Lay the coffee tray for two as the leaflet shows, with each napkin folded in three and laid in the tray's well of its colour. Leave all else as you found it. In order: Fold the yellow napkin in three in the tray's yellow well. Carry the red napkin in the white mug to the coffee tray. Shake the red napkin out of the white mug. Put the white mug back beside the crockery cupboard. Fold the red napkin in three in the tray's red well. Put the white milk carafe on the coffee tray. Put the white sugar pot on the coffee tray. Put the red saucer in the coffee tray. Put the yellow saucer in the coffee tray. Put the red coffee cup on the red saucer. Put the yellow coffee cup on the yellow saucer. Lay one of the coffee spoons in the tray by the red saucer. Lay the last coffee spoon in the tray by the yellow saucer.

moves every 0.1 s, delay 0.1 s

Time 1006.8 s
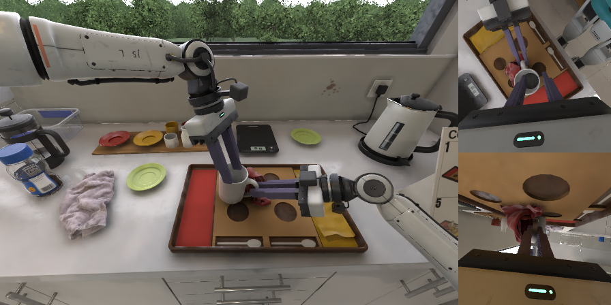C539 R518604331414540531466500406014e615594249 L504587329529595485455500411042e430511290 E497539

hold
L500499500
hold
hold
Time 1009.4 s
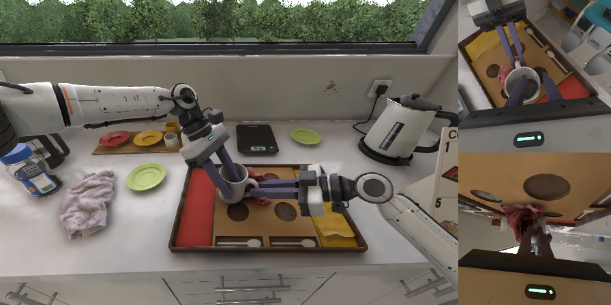C539 R518604331414540531466500406014e615594249 L506601327547584472450499413042e423528293 E497539

hold
L502500499499500499500
L503500498499500498500
hold
hold
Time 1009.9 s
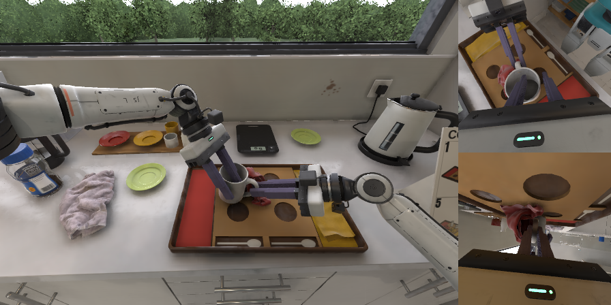C539 R518604331414540531466500406014e615594249 L506601327548583471450499413042e423529293 E497539

L502501499499500499500
L503501498
R500499500501500501500 L502500498499500499500
hold
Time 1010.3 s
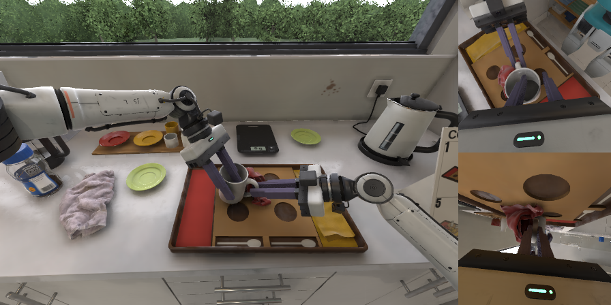C539 R518604331414540530467500406014e615594249 L507601327549582471450498413042e423530294 E497539

hold
hold
L503500498500500499500
L504500497499500498500
L504500497
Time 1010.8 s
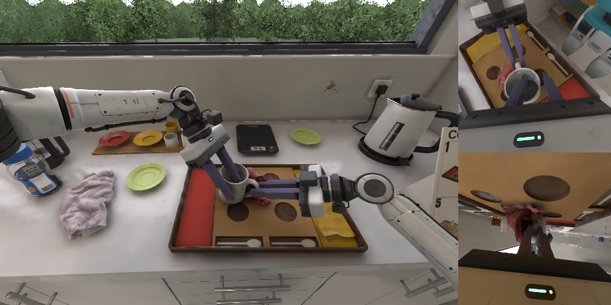C539 R518604331413540531467500406014e615594249 L507601327550581471451499413042e422530294 E497539

hold
R498498501
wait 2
L503499497499501499500
L504498497499501498500
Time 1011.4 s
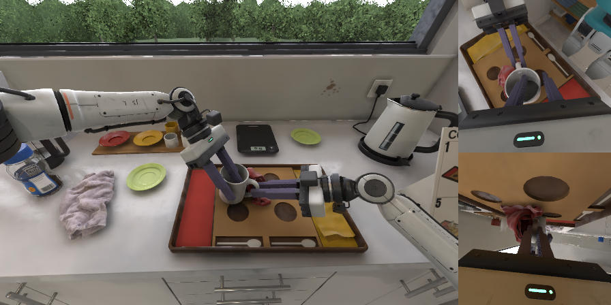C539 R518604331413540530467500406014e615594249 L507601327551581470451498413042e422530294 E497539

L504498497499501497500
L504498497498501497500
hold
hold
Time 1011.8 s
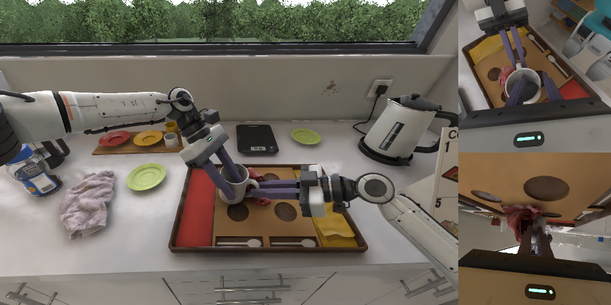C539 R518604331413540530467500406014e615594249 L507600327553579469451498413042e422531294 E497539

L503500497500501499500
hold
hold
L503499497499501498500
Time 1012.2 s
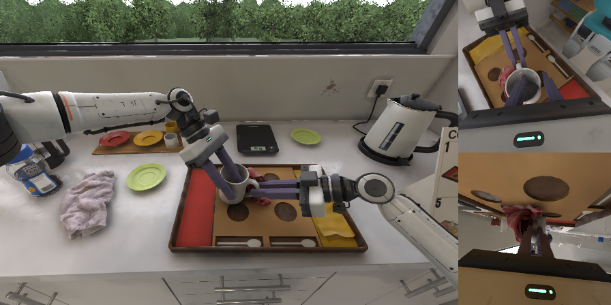C539 R518604331413540530467500406014e615594249 L507600327553579469451499413042e421531294 E497539

L504498497498501498500
L503498497498501497500
L504498497
L504498497499501498500
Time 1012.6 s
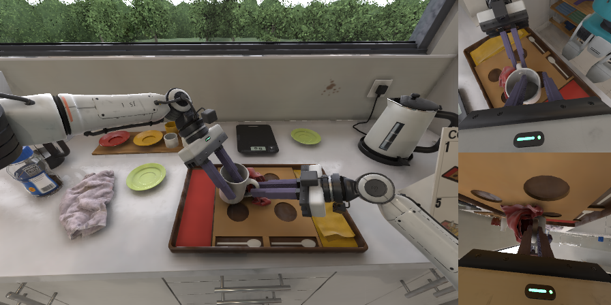C539 R518604331413539530467500406014e615594249 L507600326555577468451499413042e421533293 E497539

hold
hold
L504498497499501498500
L504497497499501497500
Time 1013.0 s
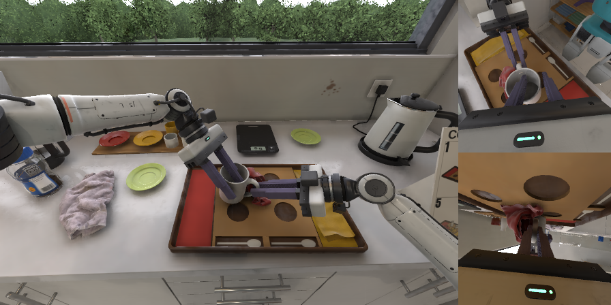C539 R518603331413539531467500406014e615594249 L508600326556576467451498413042e421533294 E497539

L504496497498501497500
L504496497498501497500
hold
L504497497
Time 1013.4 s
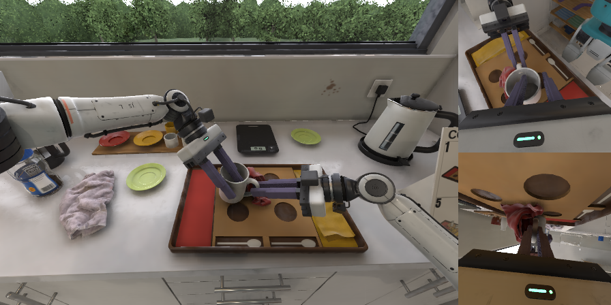C539 R518603331413539531467500406014e615594248 L508599326558574466451498413042e420534294 E497539

hold
L504497497
L504497497500501498500
L504496497499501497500
L504496497
L504496497498501496500
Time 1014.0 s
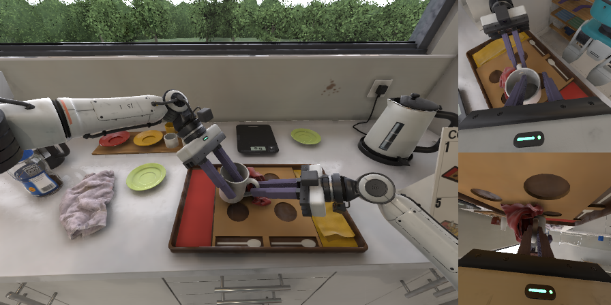C539 R518603331413539531467500406014e615594248 L508599326559573466452498413042e420534293 E497539

L505495497
hold
hold
hold
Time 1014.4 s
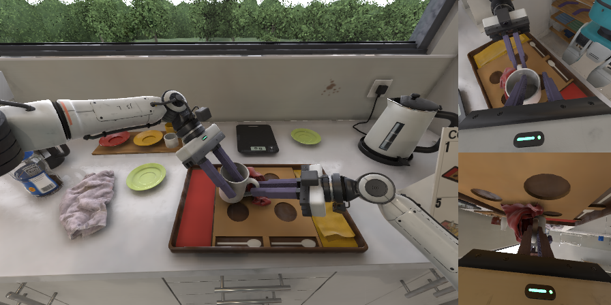C539 R518603331413539531467500406014e615594248 L508598326560572465452498413042e420535293 E497539

L504496497499501497500
L504496497499501496500
L505495497498501496500
L505495497
L505496497499502497500
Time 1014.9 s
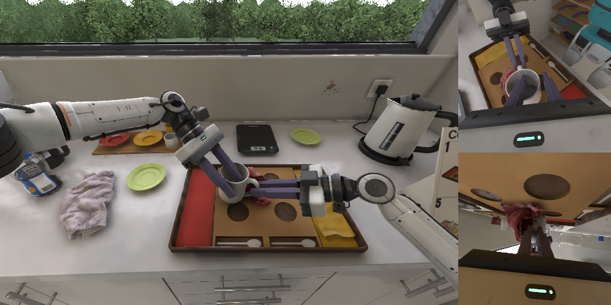C539 R518603331413539531467500406014e615594248 L508597326562569464452498413042e419536293 E497539

hold
L504497497500501498500
hold
hold
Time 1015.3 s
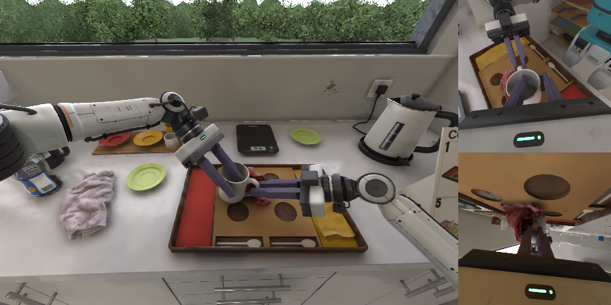C539 R518603331413538531467500406014e615594248 L508597326563569464451498413042e419537293 E497539

L504496497499501498500
L504496497499501497500
L504495497498501496500
L504495497
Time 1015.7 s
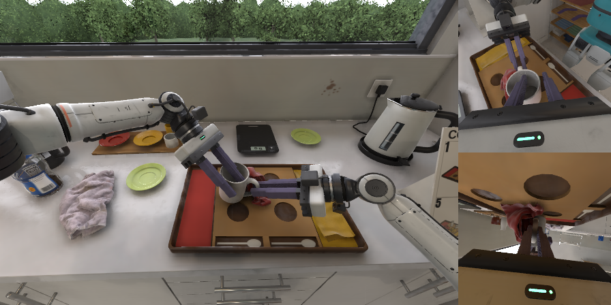C539 R518603331413539531467500406014e615594248 L508597326564567463451498413042e419538293 E497539

hold
L504497498500501498500
hold
hold
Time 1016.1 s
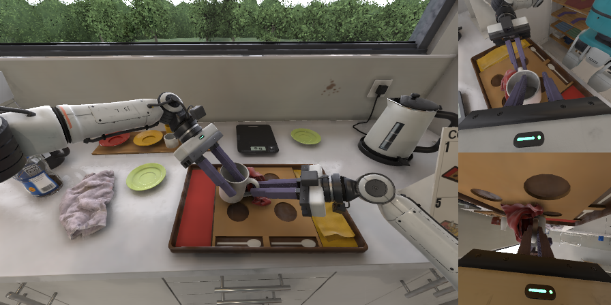C539 R518603331413539531467500406014e615594248 L508596326565566462451498413042e419538293 E497539

L504496497499501498500
L505496497499501497500
L505495497499501496500
L505495497498501496500
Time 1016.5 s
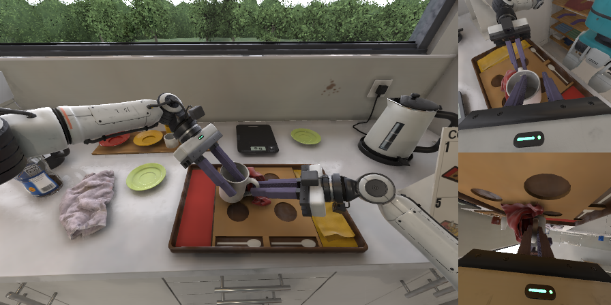C539 R518603331413538531467500406014e615594248 L508596326566564462451498413042e418539293 E497539

hold
L505495497
hold
hold
L504495497500501497500
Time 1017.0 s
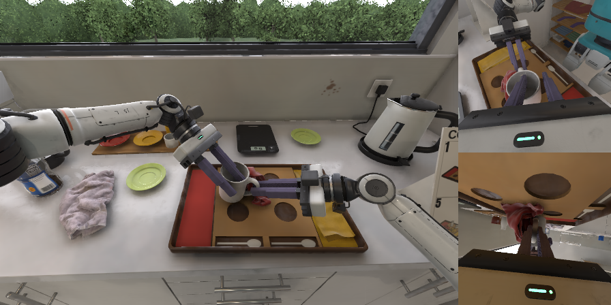C539 R518603331413538531467500406014e615594248 L508596326567563461452497413042e419539293 E497539

L504494497499501496500
L505493497498502496500
L504495498499502496500
hold
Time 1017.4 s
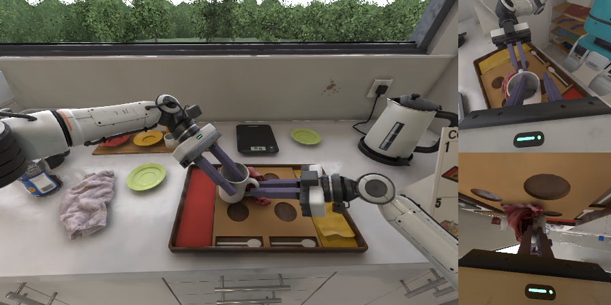C539 R518603331413538531467500406014e615594248 L508594326568561460451498413042e419540293 E497539

hold
hold
L505498497501500501500
L505499497503499504500
